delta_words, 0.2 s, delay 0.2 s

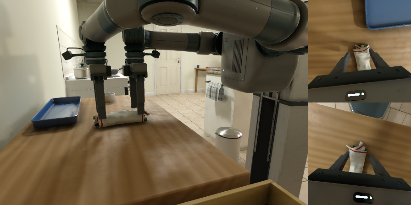R -66 185 662, 0 100 0, 35 0 -94, 82. L -189 184 611, 1 100 0, -36 0 93, 78. Base. Camera 235, 0 24 97, 100 2 0

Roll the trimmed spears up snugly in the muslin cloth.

R down 18 away 1 tipaway 0 L left 1 down 19 away 3 tipaway 0
